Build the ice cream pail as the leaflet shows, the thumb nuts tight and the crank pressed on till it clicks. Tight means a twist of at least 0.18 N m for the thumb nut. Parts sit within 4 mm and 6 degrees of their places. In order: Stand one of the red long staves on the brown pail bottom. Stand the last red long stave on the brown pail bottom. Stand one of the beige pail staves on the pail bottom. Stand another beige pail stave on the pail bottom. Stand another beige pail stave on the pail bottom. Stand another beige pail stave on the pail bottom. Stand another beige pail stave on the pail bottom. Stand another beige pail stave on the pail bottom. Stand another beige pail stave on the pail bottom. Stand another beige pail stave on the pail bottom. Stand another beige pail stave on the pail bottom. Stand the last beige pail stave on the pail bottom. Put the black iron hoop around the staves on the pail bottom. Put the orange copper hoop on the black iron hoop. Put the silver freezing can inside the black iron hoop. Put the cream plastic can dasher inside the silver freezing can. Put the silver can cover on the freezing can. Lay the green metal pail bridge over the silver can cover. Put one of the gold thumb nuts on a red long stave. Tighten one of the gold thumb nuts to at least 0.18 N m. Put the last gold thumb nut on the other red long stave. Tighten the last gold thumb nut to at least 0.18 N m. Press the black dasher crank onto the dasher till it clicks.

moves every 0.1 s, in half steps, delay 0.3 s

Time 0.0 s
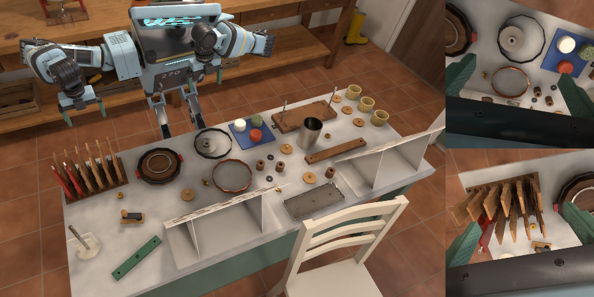C552 R381708445500600500590500544110e328673497 L489698483500600500590500544110e546675524

hold
R500494500 L500494500
R500482500e500478504 L500482500e496494495
R499466503e500456509 L499464503e494482496
R499452503497500499500e500442511 L499450503497500499500e492464501
R500444500e503438512 L499444503e492452506
R500442500e507436510 L498444501e490450507
R500452500e503444507 L500454500e492456508
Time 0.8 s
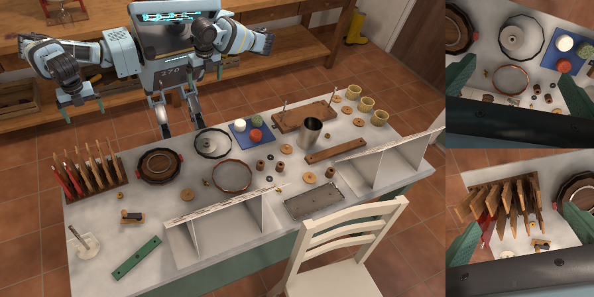C552 R381702445500600500590500544110e329668498 L489692483500600500590500544110e545672524

R500458500e501448506 L500458500e495458509
R500458500e501444508 L500456500e495456509
R500460500e501442508 L500460500e493458510
R500466500e503442507 L502466499e494462511
R501476497e502448505 L501478497e496468511
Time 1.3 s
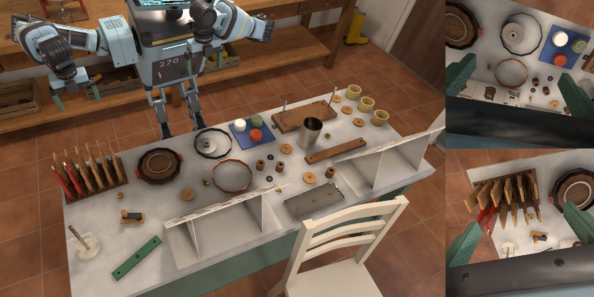C552 R381689445500600499590500544110e329652501 L489678484500600499590500544110e543660526

R501494497503500501500 L502496495503500501500
R501504497
L501506497
hold
hold
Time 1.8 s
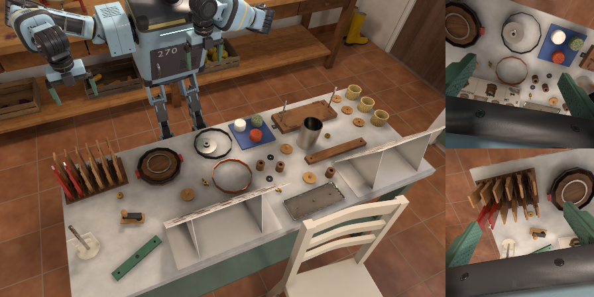C552 R381683445500600500590500544110e330638502 L489672483500600500590500544110e542651528

hold
hold
R496500500500502500500
R492500501
R489502500499504498500
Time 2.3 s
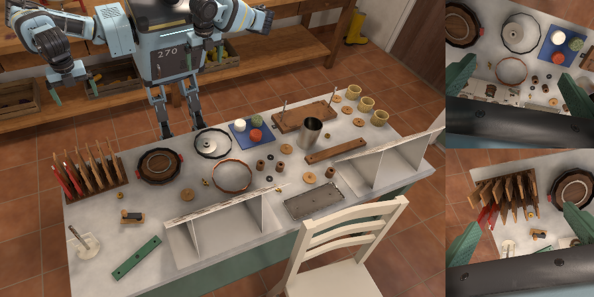C552 R381683445500600500590500544110e331639502 L489672483500600500590500544110e542652528

R486504502500506496500e489506509
R481506502500508496500
R479506503501508497500
R477512503501508497500e483518512
R475512502500510496500e482518514
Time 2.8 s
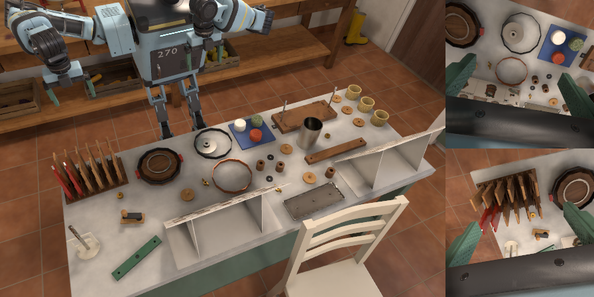C552 R379683445502600500591498540110e329640503 L489672483500600500590500544110e542652528

R475514502501510493500e480524515
R476518504501510493500e480528513
R476520504503510492500e481532511
R480522504503510492500e481532511
R485528505503510492500e484536507
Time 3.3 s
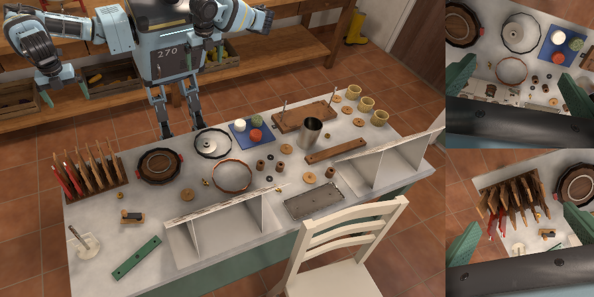C552 R372687446507600500594493532110e324645506 L489672483500600500590500544110e542652528

R488530503503508492500e485540505
R493534503505508491500e487544499
R499532503507506490500e489544496
R505534502507504490500e494542492
R513536501505502491500e497544488
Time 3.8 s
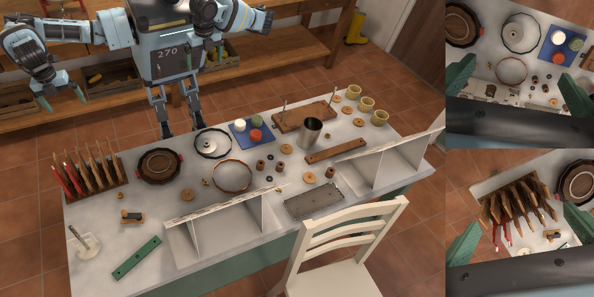C552 R368694447515599502596485524110e319655509 L489672483500600500590500544110e542652528

R520532500504500494500e500544485
R526532500506500493500e504546479
R531530497506498493500e507538477
R537526495504496494500e511532471
R541524495503494497500
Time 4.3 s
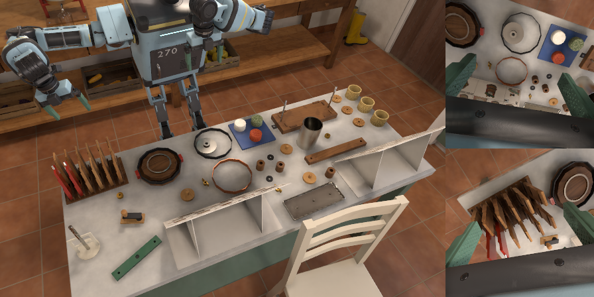C552 R371703447523597507595476520110e317667507 L489672483500600500590500544110e542651528

R546518495502494499500
R546514495500492500500e520524465
R548512494501490502500e521514464
R548506494499490503500e523500464
R548504494500490504500e524498465
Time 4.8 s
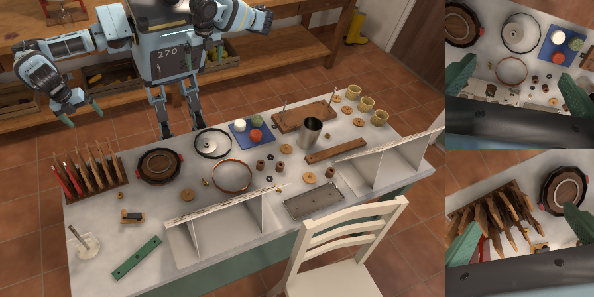C552 R382710446526596511593472523110e321677499 L489672483500600500590500544110e542652528

R548498494498490505500e528496464
R543496494496492506500e526492469
R538496497495492509500e525490472
R533492496493492510500e524484474
R531492495493492510500e523480477
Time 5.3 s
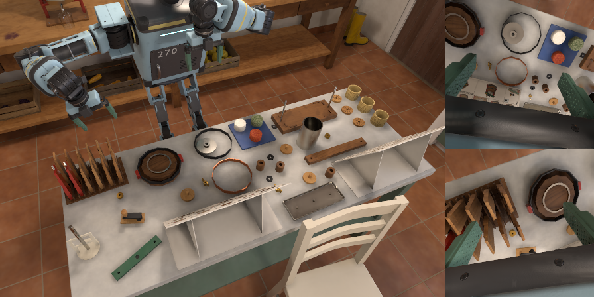C552 R394711444521597513592476532110e328678489 L489672483500600500590500544110e542651528

R528488494493494510500e522478480
R524488494493494510500e521478482
R518490496495494509500e521482482
R515488495495496509500e518482486
R512490497493498510500e515480489
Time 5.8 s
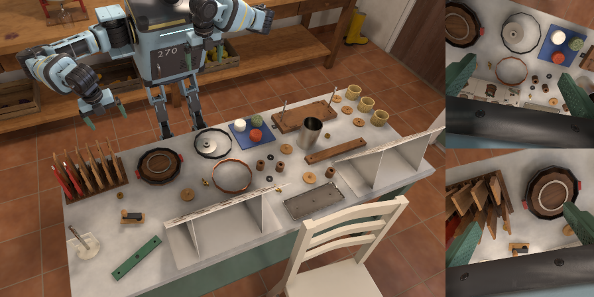C552 R403709443512599508591486539110e334673482 L489672483500600500590500544110e542651528

R511486495492498508500e514478492
R507492497494498507500e512482493
R507492497496498506500e507482497
R505494498497498503500
R503494497497498503500
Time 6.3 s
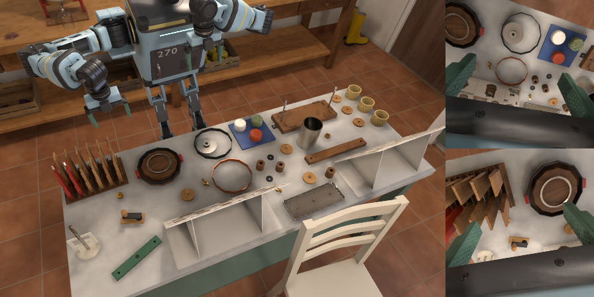C552 R406706442503600503590496543110e339668479 L489672483500600500590500544110e542651528

hold
hold
R500498500
hold
hold
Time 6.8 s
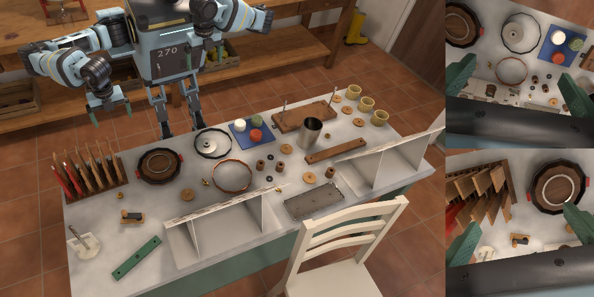C552 R407704441500600500590500544110e341665478 L489672483500600500590500544110e542651528

hold
R483508486500500500460 L520500522500508500500e531492521
R462518469500502500460e485508511 L542500547500518500500e558476542
R443524455500502500460e480508515 L563500569500526500500e578464573
R431522443498500501460 L575498581500532500500e584454592
R424532437498500501460 L583500584500534500500e583454610
R425532434500502500460 L584498583501534502500e571456617
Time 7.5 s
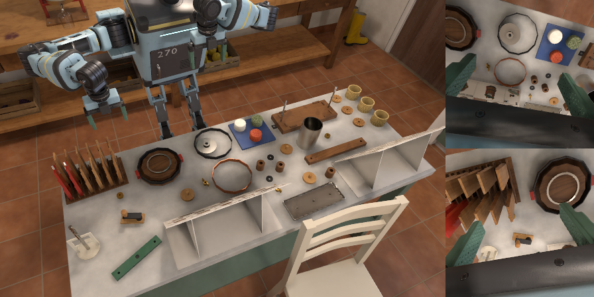C552 R403707438500600501590500544093e340667478 L493673488500600500592500539110e548649533

R425528433500502500474 L583496584503534501500e565476613
R422526432 L577496582502534499500e560506596
R423530433498502501500 L562500567502526499500e548524569
R427532438 L544500546502518499500e530518548
R442524451 L522498521e513506525
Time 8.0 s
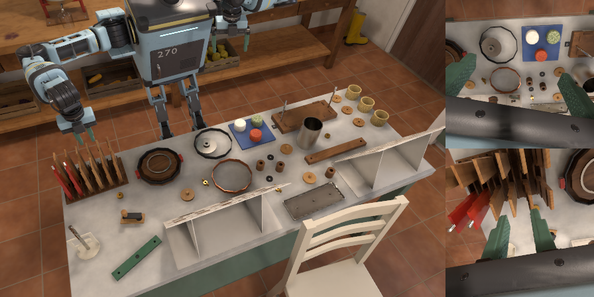C552 R384714421500600501590499543024e336670481 L515672510500600499600500508110e569639561

R459516470 L507500506
R478506485 L500500500500500500500
hold
hold
hold
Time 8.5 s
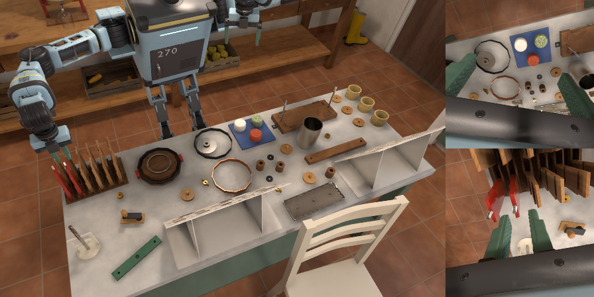C552 R366720408500600500591500542024e338671479 L525672520500600500600500494110e576642573

R500524500
R501546502
R500556504501500502500
R499552503
R499544503
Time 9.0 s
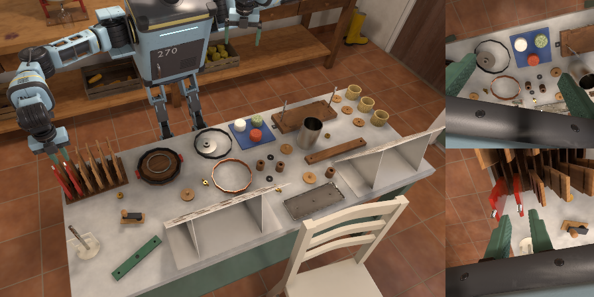C552 R366722407500600500591500542024e338672479 L525672520500600499600500494110e576642573

R498532501500500500476
R498516501
hold
hold
R500496500
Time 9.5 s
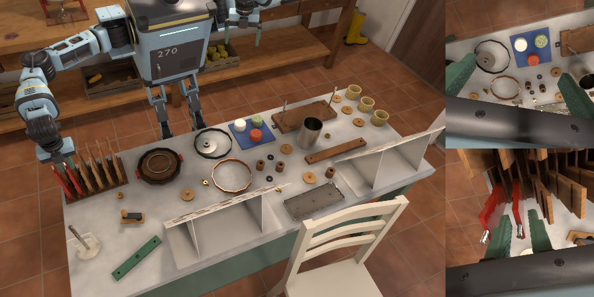C552 R365735408499600500591501542016e338675479 L525672520500600499600500494110e576642573

R500474500
R502444499
R502416499
R504398500e507466497
R501388502e508462499
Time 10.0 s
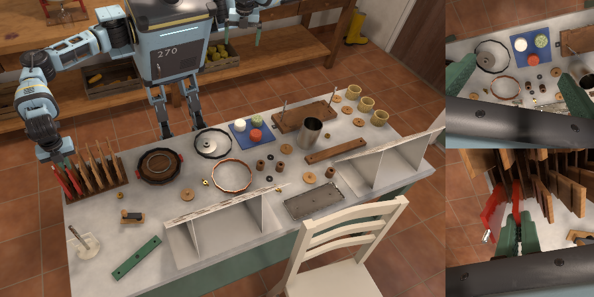C552 R365731408499600500591501542006e337675479 L525672520500600500600500494110e576642573

R497386503500498500500e511464495
R502394505500494500500e515466494
R516406512500484500500
R549444527500452500500
R583482540500420500500
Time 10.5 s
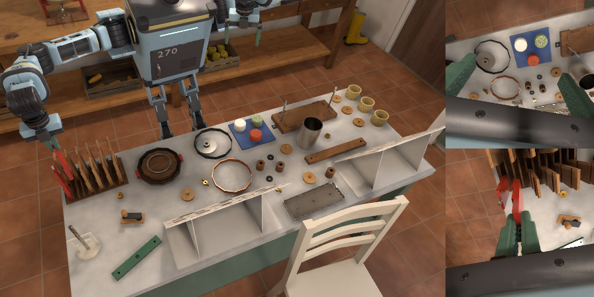C552 R365703408500600500590500543006e339667479 L525672520500600500600500494110e576642572

R600500544501406502500
R604500542502402499500e518494486
R599498542502402499500e522488486
R595496543500402500500e524488485
R595498543500402500500e530490483
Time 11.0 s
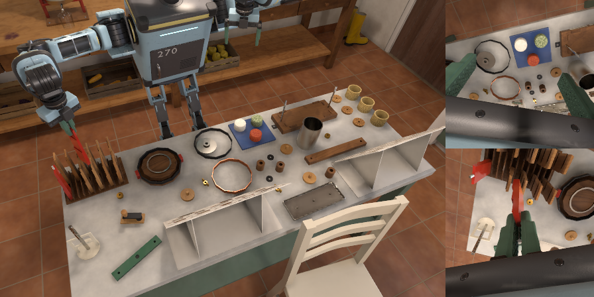C552 R384694417499600499549501587006e342663477 L525672520500600500600500494110e576642572

R597502543502402499500e537492479
R600514544502402499500e539494479
R599528546500404500500
R597542547500404500500
R596548545501406497500
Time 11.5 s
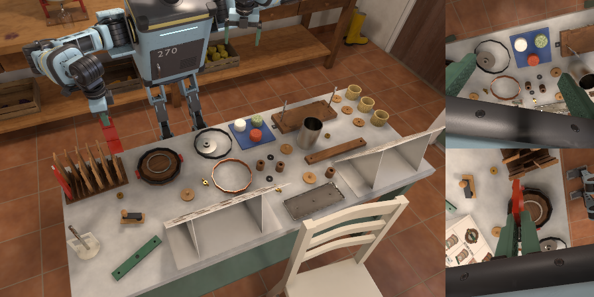C552 R410693428500600500460500592006e350661473 L525672520500600499600500494110e576642573

R597552543501406497500
R599550542500406500500e563512475
R596550541500406500500e568510477
R587550538500410500500e564514481
R571550532500424500500
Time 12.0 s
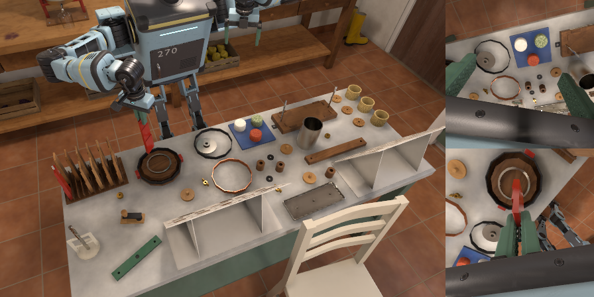C552 R436706440500600500404500526006e363663466 L525672520500600500600500494110e576642573

R554548524499440498500
R532544512501464497500
R515538504502484499500
R504524498500496500500
R500508500
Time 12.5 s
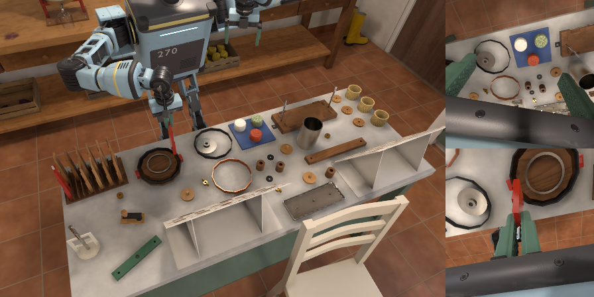C552 R456719449500600500409500458006e379668461 L525672520500600499600500494110e576642572

hold
hold
R500514500
R501528502500498500500
R501534502
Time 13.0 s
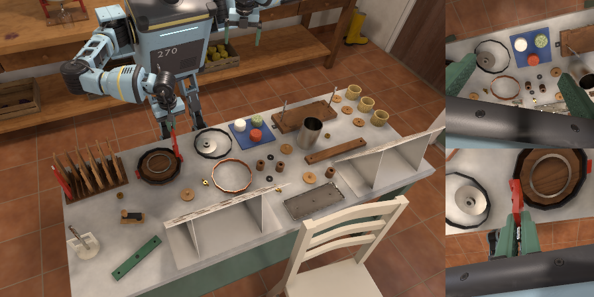C552 R457723449500600500411500455006e381671460 L525672520500600499600500494110e576642572

R502530499
R499526498e500506500
R499524498e500504500
R500524500
R499524503
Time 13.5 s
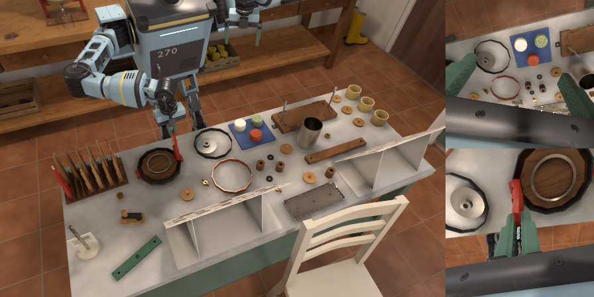C552 R458730449500600500411500454006e381674460 L525672520500600500600500494110e576642572

R498514501
hold
hold
hold
R499500498500500500500
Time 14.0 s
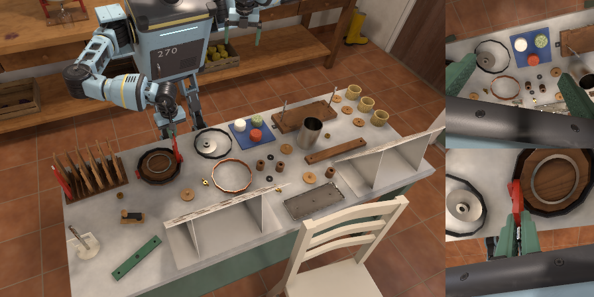C552 R457734449501600500411500454006e381675460 L525672521500600499600500494110e576642573

hold
hold
hold
R500500500
hold
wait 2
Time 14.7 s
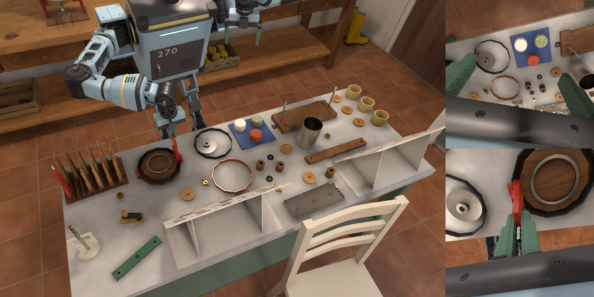C552 R457734449501600500411501454006e380676460 L525672520500600499600500494110e576642573

R500500500500500500518
hold
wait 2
R500496500
R499486498
R499470498
